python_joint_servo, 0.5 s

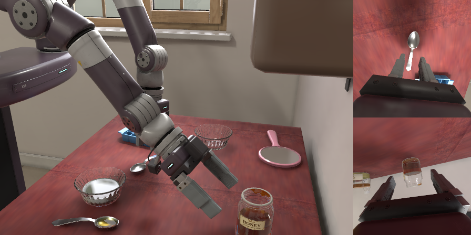R joints 0 39 69 32 34 -15 -27, 673 -226 77, 78 -15 -61, 19 98 0, 94. L joints -26 45 22 83 12 30 87, 447 -23 62, -4 -10 -99, -95 31 1, 38. Torso joints 687. Camera 730 -759 448, -25 90 -37, 96 27 0
right.servo_j([0.006, 0.677, 1.212, 0.564, 0.589, -0.262, -0.463])
right.gripper.move(0.094)
left.servo_j([-0.445, 0.788, 0.389, 1.440, 0.217, 0.527, 1.514])
left.gripper.move(0.038)
torso.move(0.687)

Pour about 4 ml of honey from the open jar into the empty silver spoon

right.servo_j([-0.058, 0.745, 1.016, 0.749, 0.902, -0.378, -0.633])
left.servo_j([-0.220, 0.810, 0.478, 1.358, 0.821, 0.735, 0.792])
